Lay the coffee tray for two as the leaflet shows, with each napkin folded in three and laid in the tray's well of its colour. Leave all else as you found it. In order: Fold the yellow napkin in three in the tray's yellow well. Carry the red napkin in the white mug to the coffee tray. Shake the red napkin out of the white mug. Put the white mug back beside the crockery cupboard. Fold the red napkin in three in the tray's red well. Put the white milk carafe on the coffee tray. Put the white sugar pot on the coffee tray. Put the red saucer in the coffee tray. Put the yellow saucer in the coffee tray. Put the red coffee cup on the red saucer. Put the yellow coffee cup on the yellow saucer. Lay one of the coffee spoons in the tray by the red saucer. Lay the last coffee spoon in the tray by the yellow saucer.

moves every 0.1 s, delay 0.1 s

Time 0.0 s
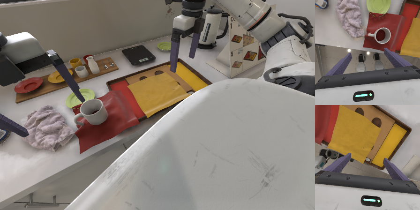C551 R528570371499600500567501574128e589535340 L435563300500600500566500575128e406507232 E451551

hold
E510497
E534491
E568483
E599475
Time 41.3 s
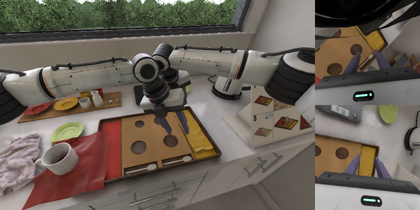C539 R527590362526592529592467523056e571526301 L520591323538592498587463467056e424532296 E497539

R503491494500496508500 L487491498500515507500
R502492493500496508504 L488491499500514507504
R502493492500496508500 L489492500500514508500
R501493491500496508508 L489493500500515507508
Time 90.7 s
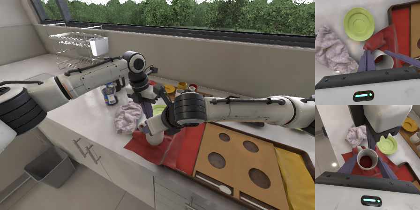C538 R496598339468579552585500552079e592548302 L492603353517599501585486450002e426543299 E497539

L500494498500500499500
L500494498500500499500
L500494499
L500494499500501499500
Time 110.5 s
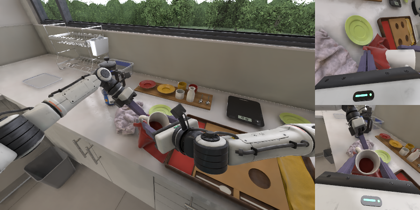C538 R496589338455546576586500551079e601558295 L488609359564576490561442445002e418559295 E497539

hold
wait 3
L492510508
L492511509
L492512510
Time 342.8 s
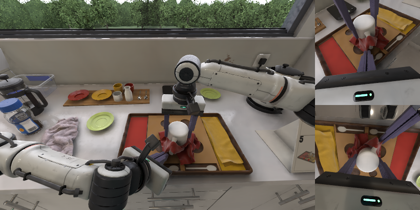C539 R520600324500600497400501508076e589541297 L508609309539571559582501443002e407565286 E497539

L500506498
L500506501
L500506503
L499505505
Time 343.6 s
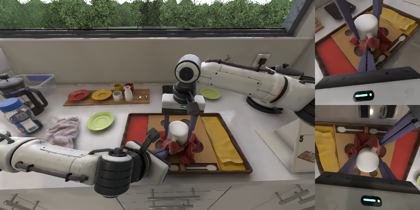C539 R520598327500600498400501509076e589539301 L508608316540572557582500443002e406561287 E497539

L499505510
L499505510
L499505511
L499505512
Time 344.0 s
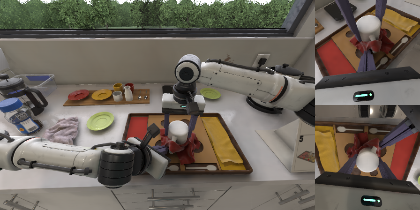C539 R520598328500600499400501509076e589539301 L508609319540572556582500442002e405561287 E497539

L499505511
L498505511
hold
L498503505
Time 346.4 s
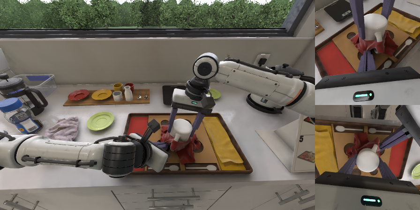C539 R522597329483598493402484511076e599542296 L508609323541572556581500442002e405561287 E497539

R505502502498498506500
R505502503498498505500
hold
R503503502500499502500 L497506502
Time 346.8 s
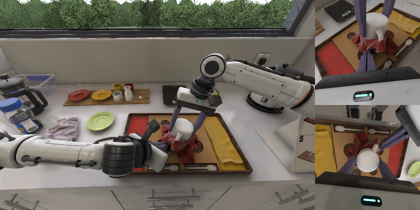C539 R523596329477597490403478511076e601544295 L508609323541572557581500442002e405561287 E497539

hold
R502503502500499501500
hold
hold
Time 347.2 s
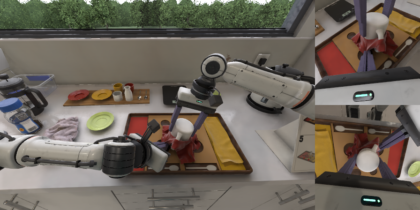C539 R523596329477597490403478511076e601544295 L508609323540572557581500442002e405561287 E497539

hold
R503503502
R504503502499499503500
R505502503498499505500 L498506502
R505502503498499506500
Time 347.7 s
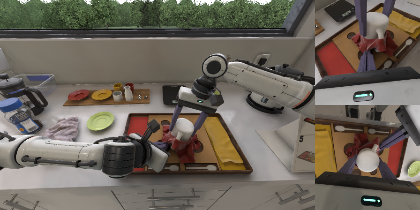C539 R524596329474596489404475511076e602544294 L508609323541572557581500442002e405561287 E497539

R505502503498499506500
R505502503498499506500
R506502503498499506500e510502493 L496508502
R506502503498499507500 Le501498501
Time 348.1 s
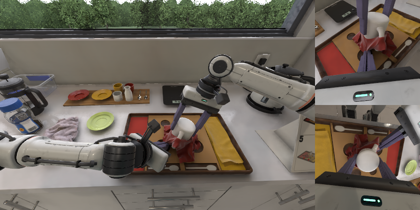C539 R524595330467593487406469512076e605545292 L509609323541571557581500442002e405561287 E497539

R506502504498499507500 L496509502
R506502504498499506500
R506502505499500506500
R506502505499500506500 L495510500
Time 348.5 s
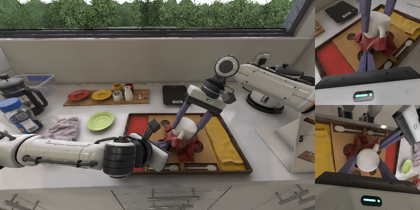C539 R526595330460590483408462512076e607547291 L509609324541571557581500442002e405561287 E497539

R506502505499500506500
R506502505
hold
hold
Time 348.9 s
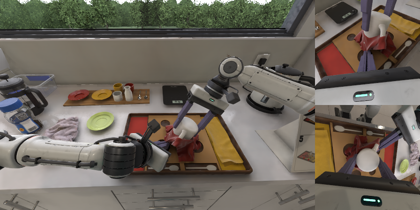C539 R526595330457588482410458512076e608548290 L509608324542570558581500442002e405561287 E497539

R506502505500501504500 L494512500
R507502505499501506500 L493512499
R507502506498500507500 L493513499
R507502506498500507500 L492514499
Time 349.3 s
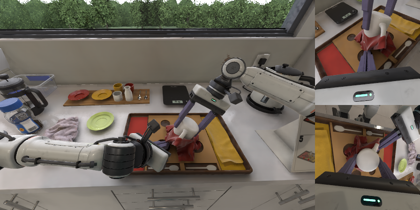C539 R527595330452585480412454513076e609549289 L509608324542570558581500441002e405561287 E497539

R508502506499500507500 L491515499
R508502506499500507500 L490516499
R508503506499501508500 L489517499
R508503507498501508500 L489518498
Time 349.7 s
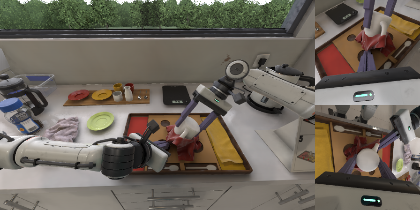C539 R528595331446581478416448515076e611551287 L509608324543569558581500441002e404561287 E497539

R509503507498501508500 L488519498
R509503507499500508500
L488521498
R507503507499501504500
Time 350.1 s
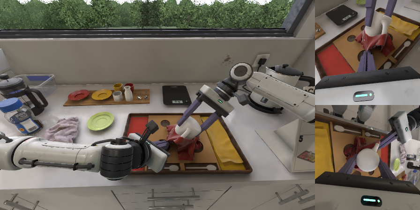C539 R529594331441577476419443515076e611552286 L509608324544568559580500441002e404561286 E497539

hold
hold
hold
hold
L488520497
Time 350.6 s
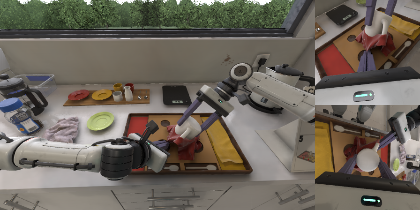C539 R529594331441577475419443515075e611552286 L509608324543568559581500441002e404561286 E497539

hold
hold
hold
hold
hold
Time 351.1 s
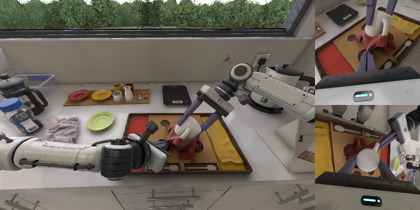C539 R529594331441577475419443515075e611552286 L509608324543569559581500441002e404561286 E497539

hold
R506503506500502504500 L489519496
R507503507500502505500 L488519496
R507503507499502505500 L487520496
R507503507499502505500 L486520495
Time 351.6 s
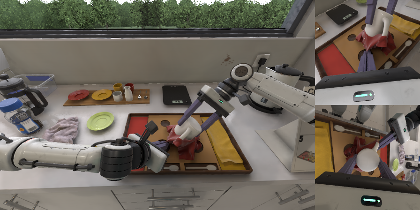C539 R529594331439576475420441515075e611553286 L508608324543568559581500441002e403562286 E497539

R508503507499502505500 L486521495
R508503507499502506500 L485522495
R508503507499502506500 L484523495
R508503507499502506500 L484523495
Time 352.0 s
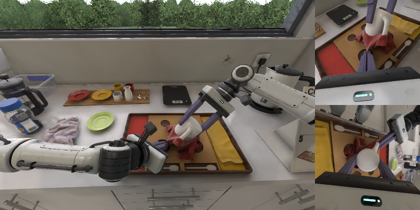C539 R530594331437573474422439516075e611554285 L508608324544568559580500441002e402562285 E497539

R508504507498502507500 L483524495
R508504507 L483524495
R508504507 L483525495
R507504507499503505500
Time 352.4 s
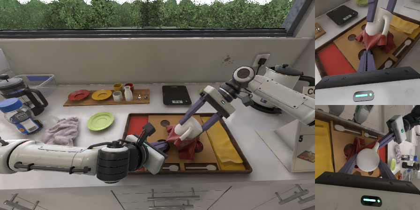C539 R530594331435571473424437516075e611554285 L508608324544567559580500440002e402562285 E497539

hold
hold
hold
hold
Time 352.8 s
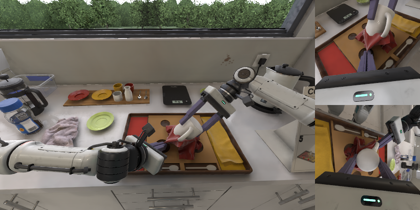C539 R531594331434570472425436516076e611555285 L507610324543568559581500441002e401562284 E497539

hold
hold
hold
hold
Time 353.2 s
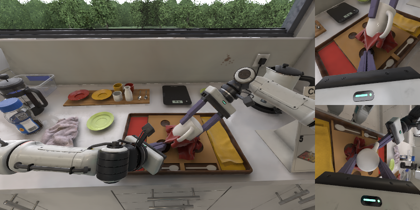C539 R531594332433569472426435516076e612555285 L506610324543568559581500441002e401562284 E497539

hold
R505503505500503501500
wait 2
L488517494
R506503506500503502500 L487517494
L487518494
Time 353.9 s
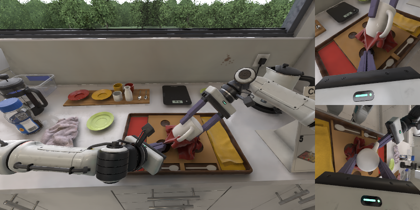C539 R531594331433569472426435517075e612555284 L506610323543569559581500441002e401562284 E497539

L486518494
R506503506500503502500 L485518493
L485519493
R506503506499503503500 L484519494
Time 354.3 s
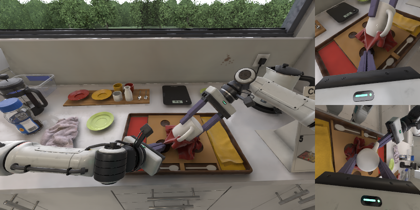C539 R531594332433568472426434517075e612555284 L505610323543568559581500441002e400562283 E497539

R507503506 L483519494
L483520493
R508503507500503502500 L484520493
hold
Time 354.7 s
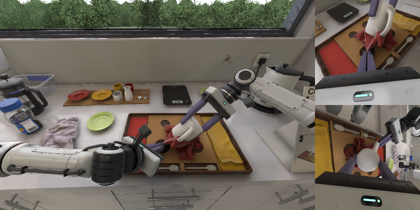C539 R531594331432567471428433517075e612556284 L505610322544568559580500440002e399562283 E497539

L484520494
hold
hold
hold
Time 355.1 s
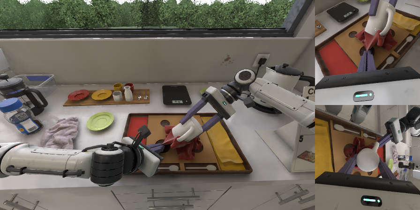C539 R531594331431566471428433517075e612556284 L504610322544568559580500440002e399562283 E497539

hold
hold
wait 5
L484518495
R508503507 L482518494
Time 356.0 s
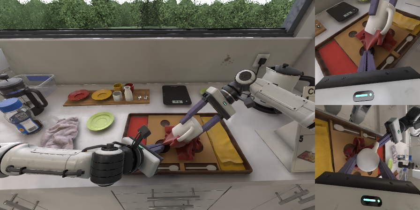C539 R531594331430566471429432518075e612556284 L504610322544568558580500440002e398562282 E497539

R508503507500502501500 L481517494
L481517495
R510503507500503501500 L481516495
L481515495
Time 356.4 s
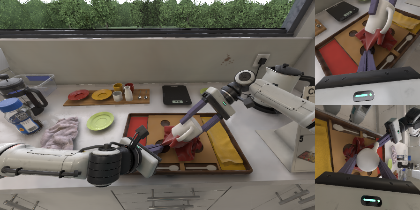C539 R530594331430565471430431518075e612557284 L503610321544569558580499440002e397562282 E497539

R511503507 L481515495
R511503508500502501500 L480515495
L479515495
L479515495
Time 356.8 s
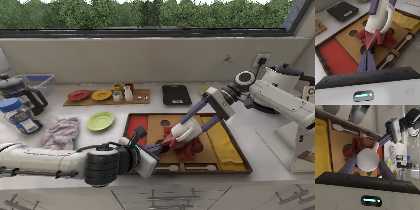C539 R530594331428563470431430518075e611557284 L502609321544569558580499440002e396561281 E497539

R513503508501503500500 L478515495
L478515494e493495497
hold
hold
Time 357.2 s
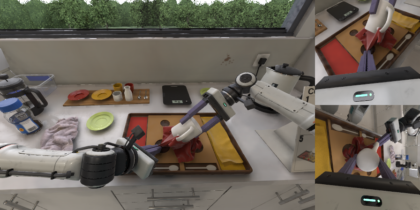C539 R531593332427562471432429519075e612556285 L502608321545569557579499439002e395559282 E497539

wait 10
L479515496
L478515496
L477514495
L476514495
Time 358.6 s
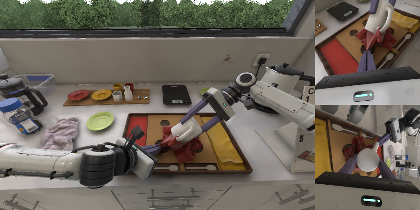C539 R530593332427562471432429519075e612556284 L501608321545568557579499439002e395559282 E497539

L476514495
L478514496
L478515496
R516503508500502498500 L477515495
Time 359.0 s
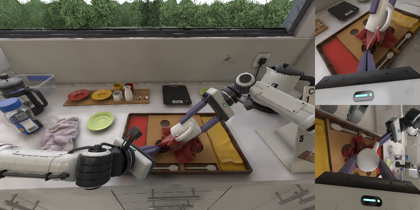C539 R529594331427562471432429519075e612558283 L499608319545569557579499439002e393559279 E497539

L477514495
L477515496
L477515496
hold
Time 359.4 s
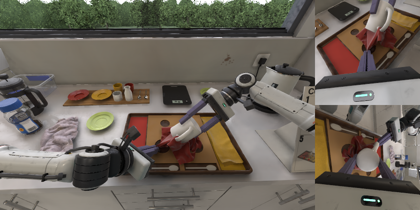C539 R529594331427562471433429519075e612558283 L499608319545568557579499439002e392559278 E497539

hold
R517502509
hold
R517503509 L478516496
L477516496
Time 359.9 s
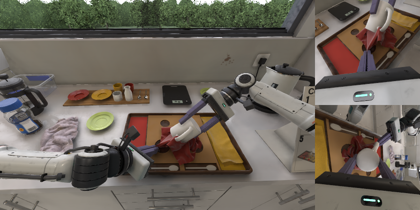C539 R529594331427561471433429519075e612558283 L498608319545568557579499439002e392559278 E497539

R517504508 L476517496
L476517495
R519505509 L476516495
L477517498
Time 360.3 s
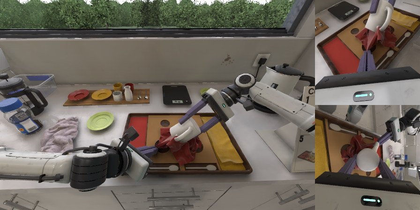C539 R529594331426561472433428520076e612558283 L498608318545568557579499439002e391559278 E497539

L476517498
R518506510501500497500 L475517497
R519507510 L475518497
L475518497
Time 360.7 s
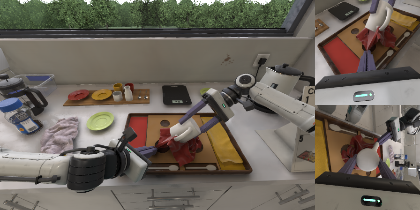C539 R529594331426561471433428520075e612558284 L497608318546568557579499438002e390559277 E497539

R519508510 L475518498
L475518498
hold
hold
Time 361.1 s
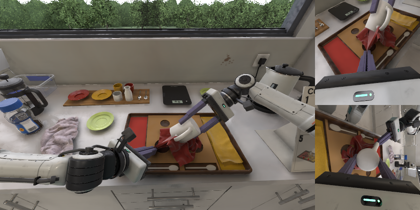C539 R529594331426560471434428520075e612558284 L497608318546568557579499438002e390559277 E497539

hold
hold
hold
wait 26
R519507511 L480518500
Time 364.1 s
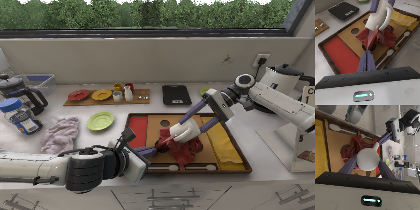C539 R528594331426560470434428520075e612559284 L497608318546568557579499438002e390559277 E497539

L483517501
R519506511 L486516502
L488515503
R519505510 L491514503
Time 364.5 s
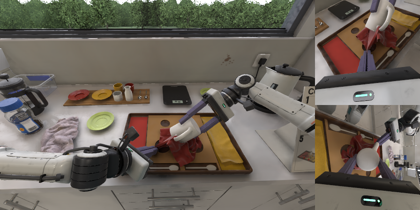C539 R529594331425559470434427521075e612559284 L498609319544569557580499440002e392560279 E497539

L493514503
R517504509 L495513503
L496512503
R514503506 L498512504
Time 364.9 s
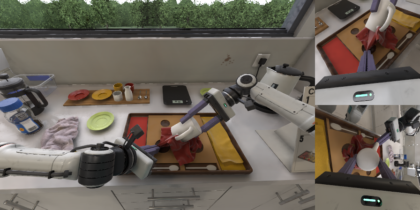C539 R530594332425560471434428520075e612558283 L500609320542570557581500441002e396560281 E497539

L499512504
R512502505 L502510505
R511502505 L504510506e508500505
L505510506e509500505
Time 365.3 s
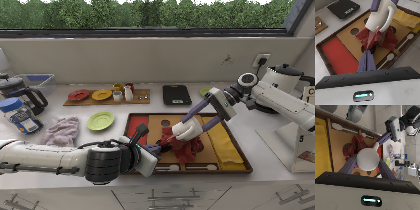C539 R532594333426562472433429520075e613558283 L502609321540572557581500442002e399560284 E497539

R507501503 L506509506e508502505
R505501502e501496501 L508509506e509503505
L508509506
R503500501 L507509505
